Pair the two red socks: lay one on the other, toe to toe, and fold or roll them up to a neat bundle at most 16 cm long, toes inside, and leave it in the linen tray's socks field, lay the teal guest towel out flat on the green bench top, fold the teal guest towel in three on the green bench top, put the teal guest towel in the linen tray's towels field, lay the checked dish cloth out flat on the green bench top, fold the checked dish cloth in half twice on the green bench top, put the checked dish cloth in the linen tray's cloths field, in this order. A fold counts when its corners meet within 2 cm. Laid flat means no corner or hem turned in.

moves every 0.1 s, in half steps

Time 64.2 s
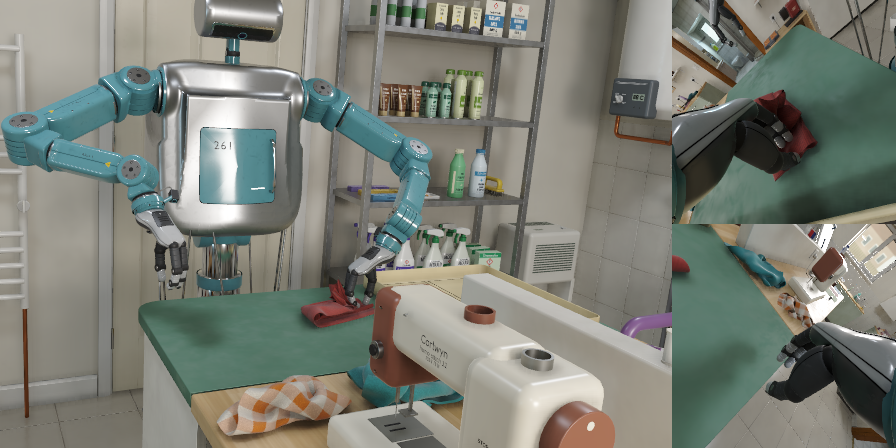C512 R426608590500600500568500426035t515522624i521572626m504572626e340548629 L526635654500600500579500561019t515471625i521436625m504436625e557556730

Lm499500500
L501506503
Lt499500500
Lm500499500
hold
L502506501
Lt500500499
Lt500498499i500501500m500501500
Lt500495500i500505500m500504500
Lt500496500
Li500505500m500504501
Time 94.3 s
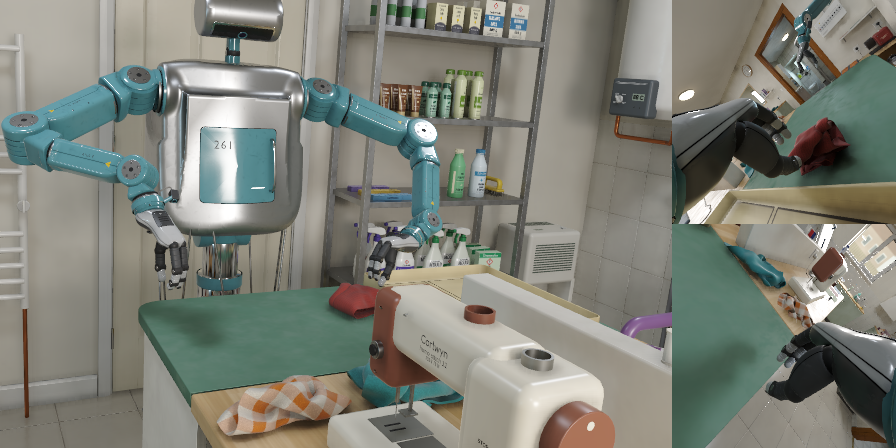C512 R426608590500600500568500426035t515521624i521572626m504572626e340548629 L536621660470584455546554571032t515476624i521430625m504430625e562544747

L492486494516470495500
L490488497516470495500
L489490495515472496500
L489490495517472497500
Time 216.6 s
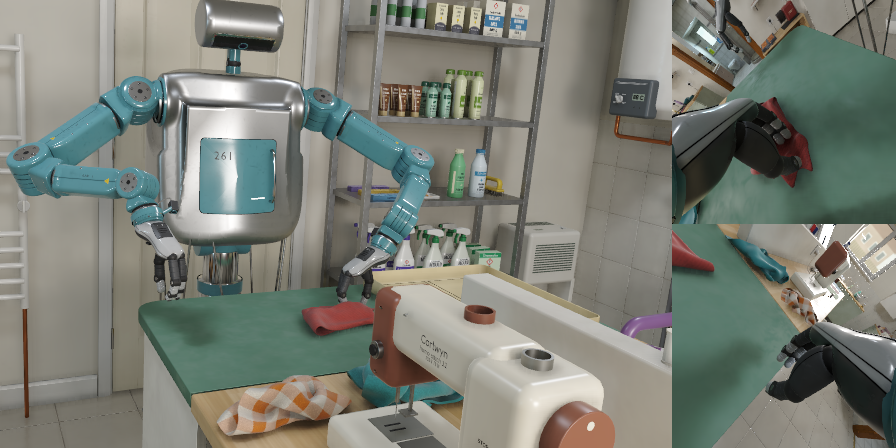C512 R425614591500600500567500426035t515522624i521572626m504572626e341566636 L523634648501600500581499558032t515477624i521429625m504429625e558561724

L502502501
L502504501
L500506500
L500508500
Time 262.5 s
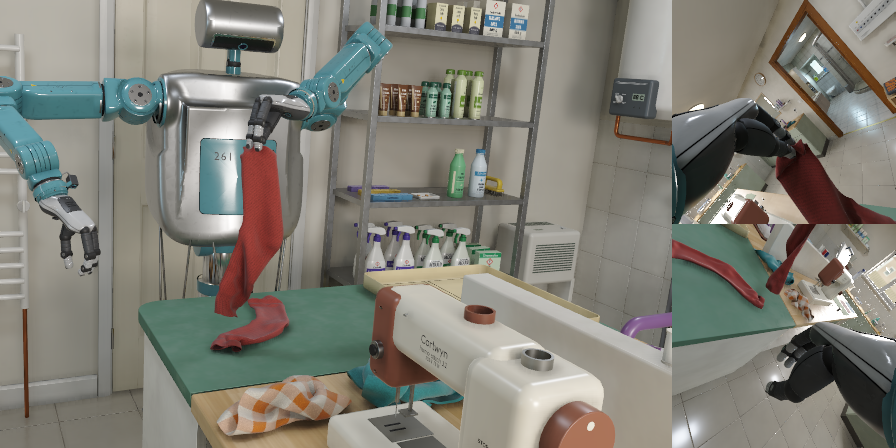C512 R382603586500600500584500446035t515522624i521572626m504572626e317531649 L466537580471581448540559570000t513459626i521447626m502448626e519486682

hold
hold
hold
hold
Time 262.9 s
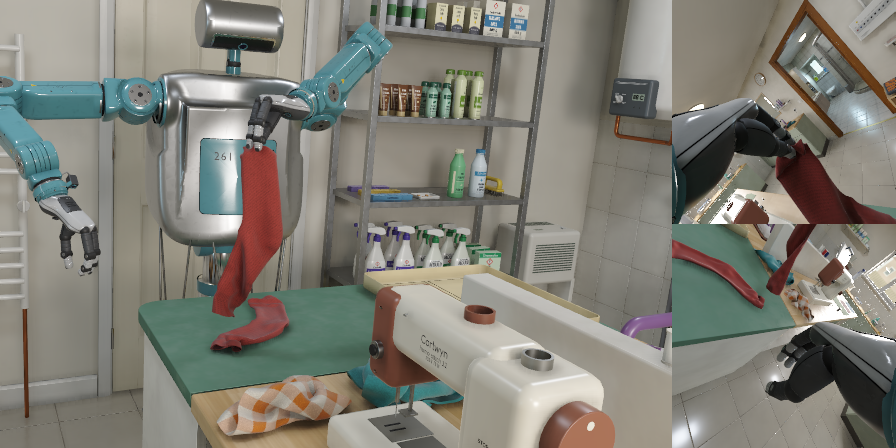C512 R382603586500600500584500446035t515522624i521572626m504572626e317531649 L466537580471581448540559570000t513459626i521447626m502448626e519486682

hold
hold
hold
hold
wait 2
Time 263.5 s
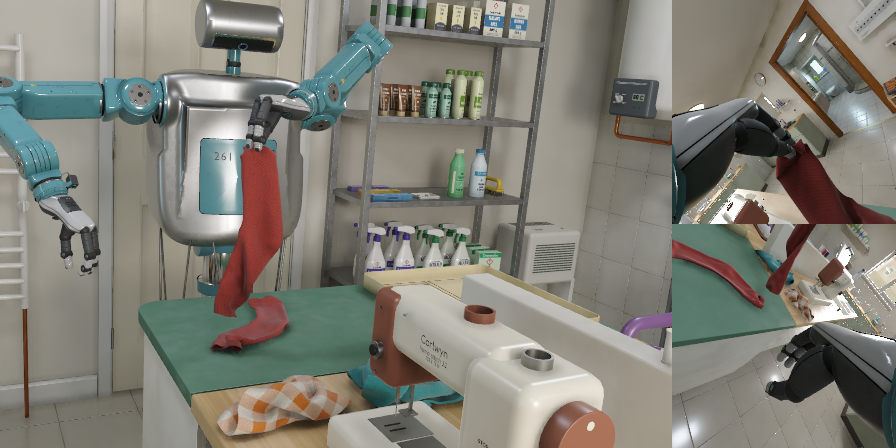C512 R382603586500600500584500446035t515522624i521572626m504572626e317531649 L466537580471581448540559570000t513459626i521447626m502448626e519486682

hold
hold
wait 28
L485508495501510498500
L486512484499516497500
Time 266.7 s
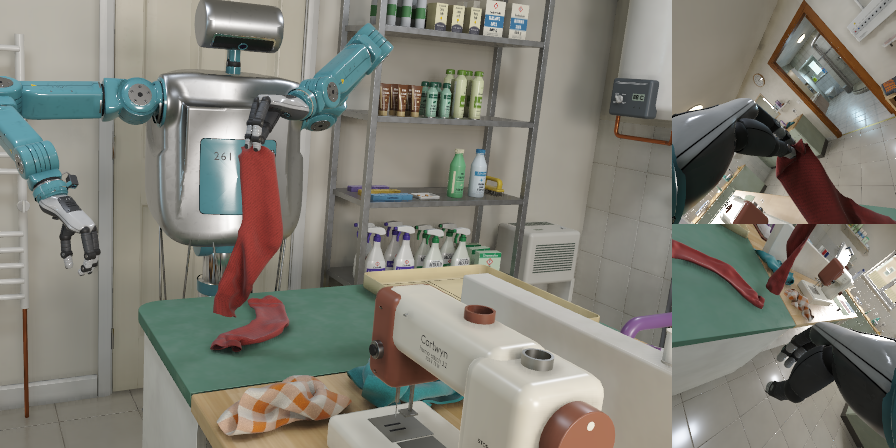C512 R382603586500600500584500446035t515522624i521572626m504572626e317531649 L465538580470581450543559569000t513459626i521447626m502448626e522490680

L489512477497516496500
L502510477496514498500e547644472
L511512478496514498500
L510514480496514498500
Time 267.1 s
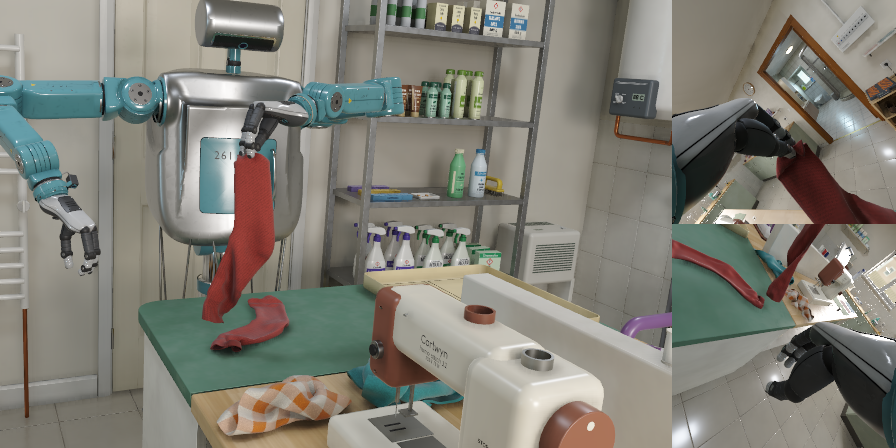C512 R382603586500600500584500446035t515522624i521572626m504572626e317531649 L465540575467581452551558563000t513459626i521447626m502448626e531517674

L499514479496516498500
L495514478495518497500
L494514479495518497500
L495514482496516498500
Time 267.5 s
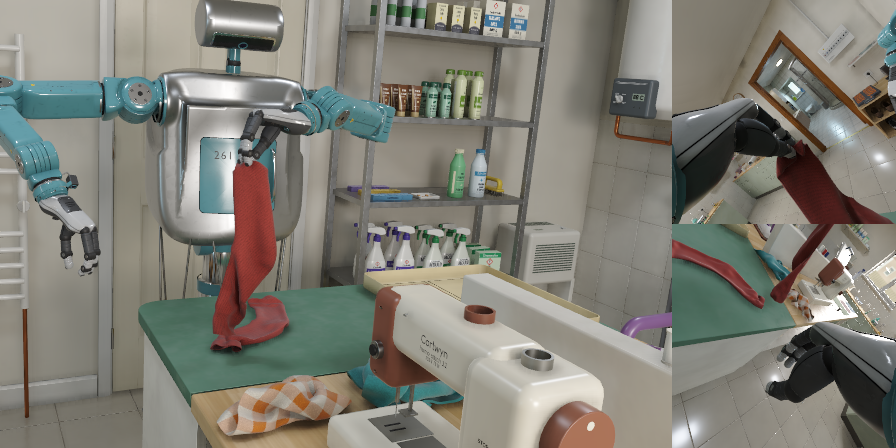C512 R382603586500600500584500446035t515522624i521572626m504572626e317531649 L464543572463581454559559556000t513459626i521447626m502448626e525529670

L494512481497516496500
L490512480497516496500
L491510473497516496500
L491512478497516496500
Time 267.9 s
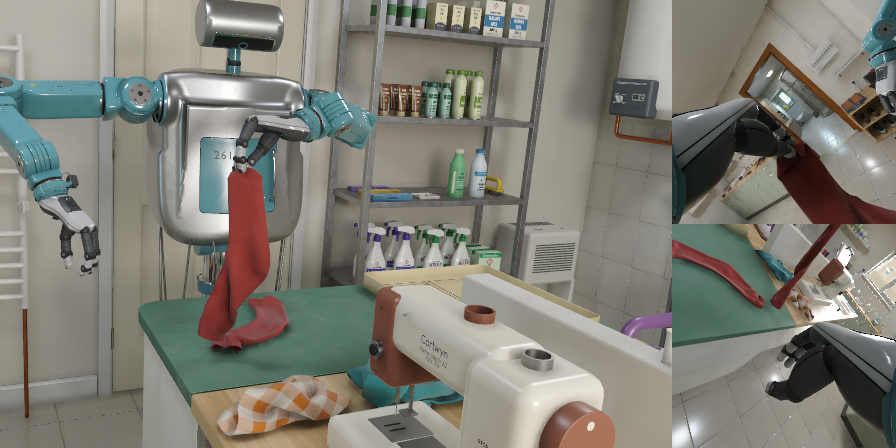C512 R382603586500600500584500446035t515522624i521572626m504572626e317531649 L462546567458580458567559546000t513459626i521447626m502448626e511531665

L492508489496510498500
L496504498
hold
L505500498501500498500
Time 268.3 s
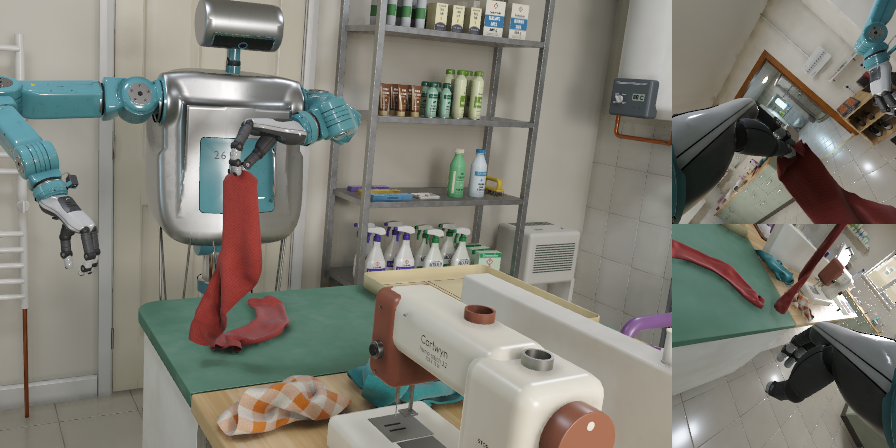C512 R382603586500600500584500446035t515522624i521572626m504572626e317531649 L461547566457580458569559542000t513459626i521447626m502448626e504529663

L501500498
hold
hold
hold
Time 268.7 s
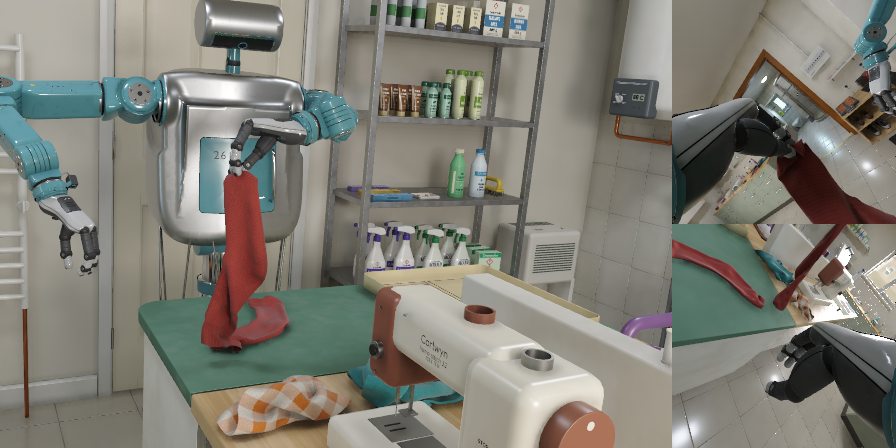C512 R382603586500600500584500446035t515522624i521572626m504572626e317531649 L461547565457580459570558542000t513459626i521447626m502448626e502528663

hold
L500500500
hold
hold
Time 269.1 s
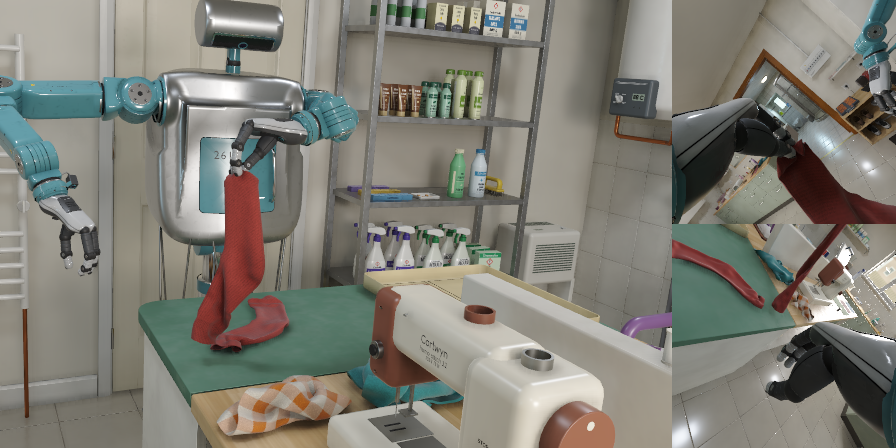C512 R382603586500600500584500446035t515522624i521572626m504572626e317531649 L461547565457581459570558542000t513459626i521447626m502448626e502528663

hold
hold
hold
hold
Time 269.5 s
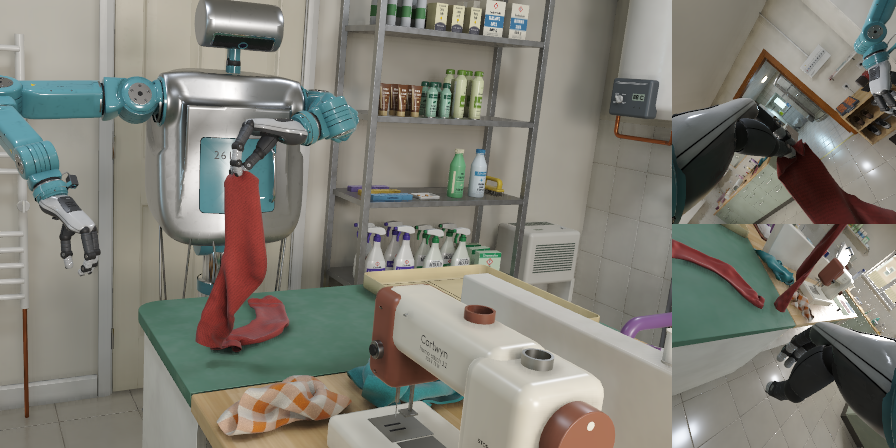C512 R382603586500600500584500446035t515522624i521572626m504572626e317531649 L461547565457581459570558542000t513459626i521447626m502448626e502528663

hold
hold
hold
hold
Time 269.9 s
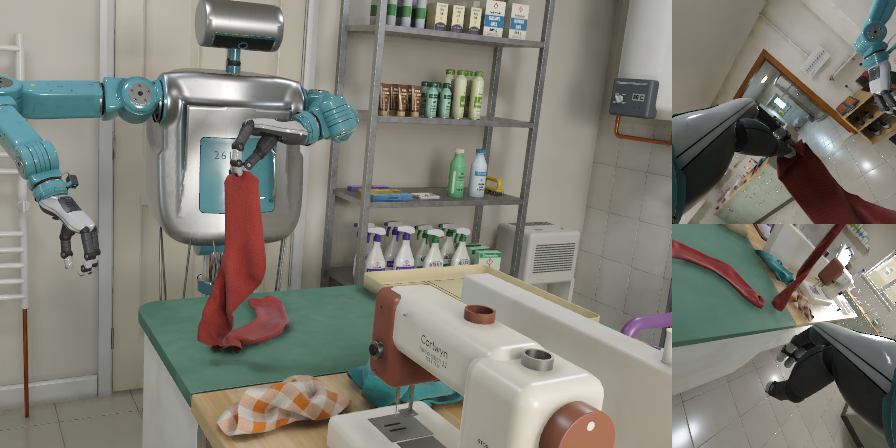C512 R382603586500600500584500446035t515522624i521572626m504572626e317531649 L461547565457581459570558542000t513459626i521447626m502448626e502528663

hold
hold
hold
hold
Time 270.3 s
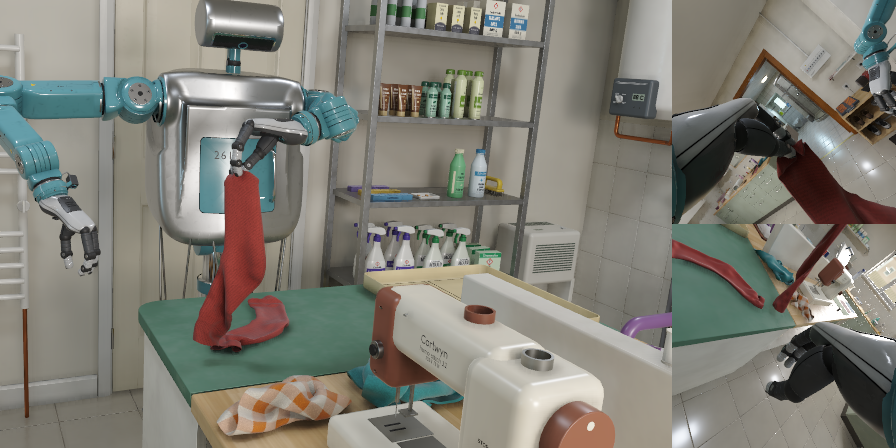C512 R382603586500600500584500446035t515522624i521572626m504572626e317531649 L461547565457581459570558542000t513459626i521447626m502448626e502528663

hold
hold
hold
hold
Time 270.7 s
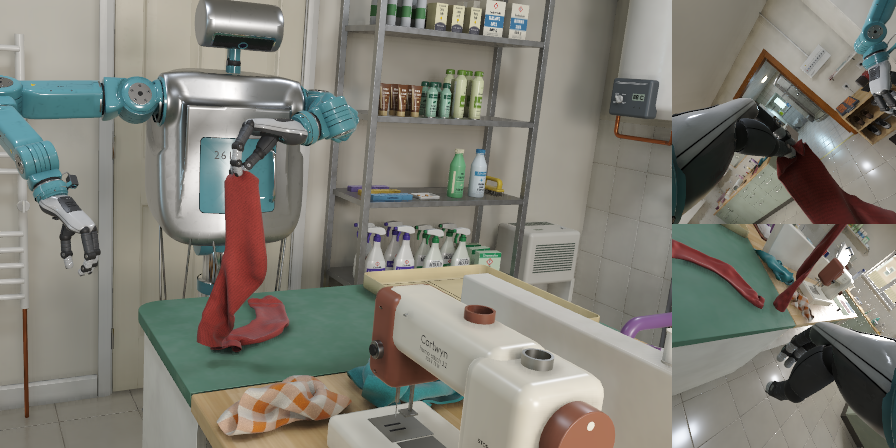C512 R382603586500600500584500446035t515522624i521572626m504572626e317531649 L461547565457581459570558542000t513459626i521447626m502448626e502528663

hold
hold
hold
hold
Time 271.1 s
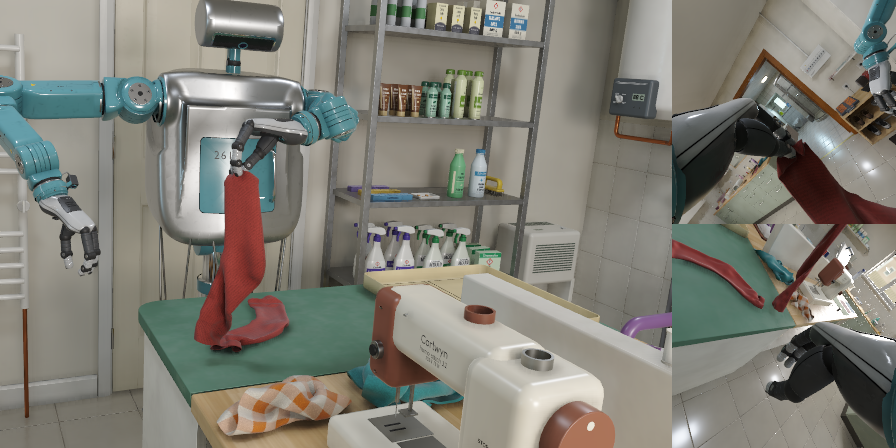C512 R382603586500600500584500446035t515522624i521572626m504572626e317531649 L461547565457581459570558542000t513459626i521447626m502448626e502528663

hold
L506510505500504500500
L511520510500506500500
L512524512502508501500
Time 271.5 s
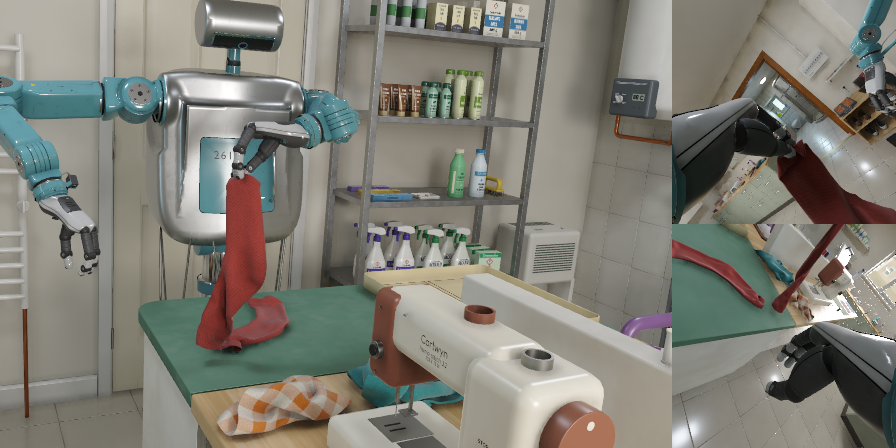C512 R382603586500600500584500446035t515522624i521572626m504572626e317531649 L462549566456581460571558540000t513459626i521447626m502448626e503529663

L513524515503508499500
L512524517501508498500
L515528519503506499500e539518508
L517528520503506499500
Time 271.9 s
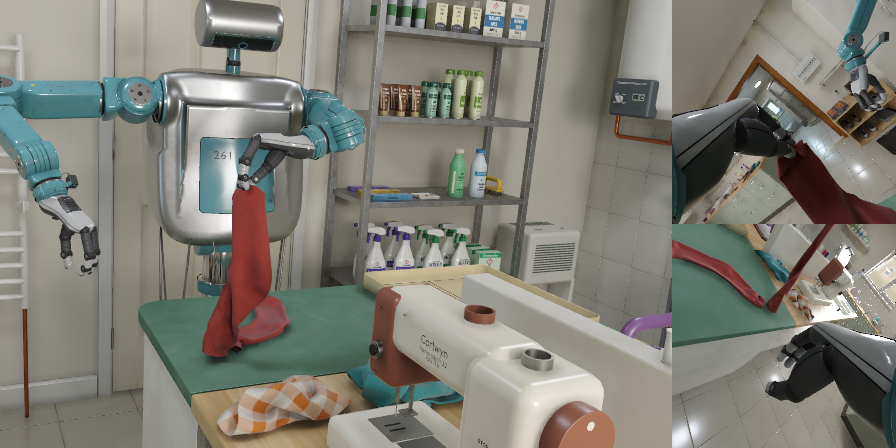C512 R382603586500600500584500446035t515522624i521572626m504572626e317531649 L465555570455581463573557537000t513459626i521447626m502448626e507532664

L518528522504504497500
L515530525506504496500
L515530528506504496500
L516528530505504498500
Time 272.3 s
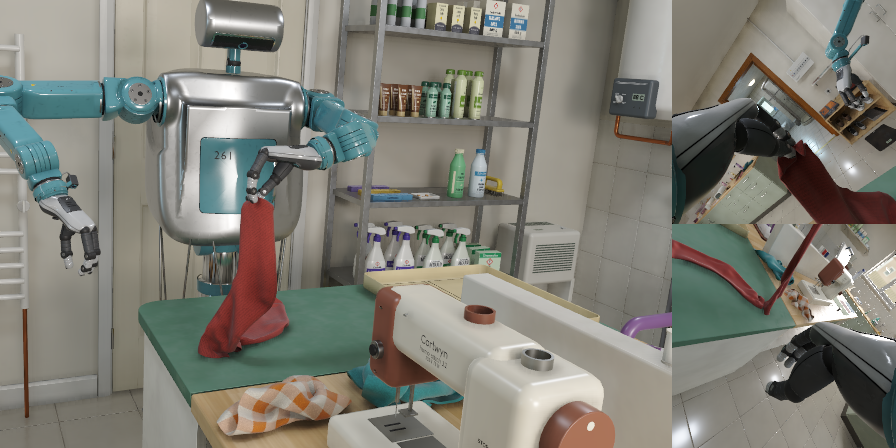C512 R382603586500600500584500446035t515522624i521572626m504572626e317531649 L469561575456584468576554537000t513459626i521447626m502448626e516536667

L517528533504504497500
L516530535504504495500
L517532537506504496500
L516532539506504496500
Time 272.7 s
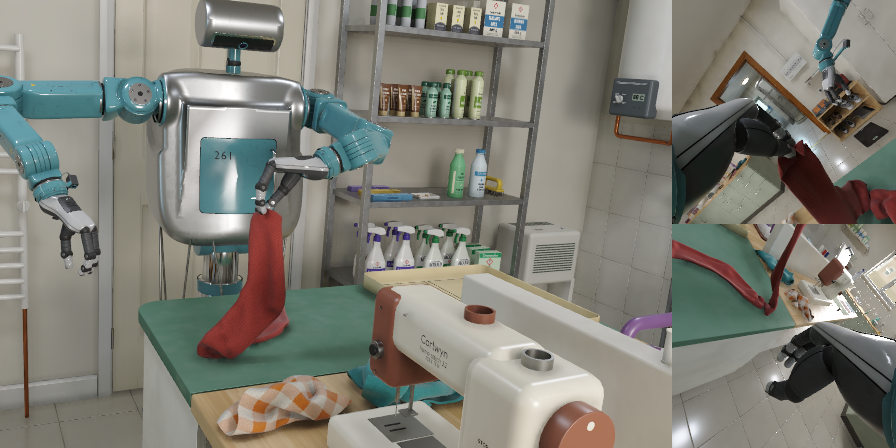C512 R382603586500600500584500446035t515522624i521572626m504572626e317531649 L473568583457586472578551537000t513459626i521447626m502448626e526541672

L515530538504504497500
L514530536504504497500
L512530535506502496500
L510532534507498495500
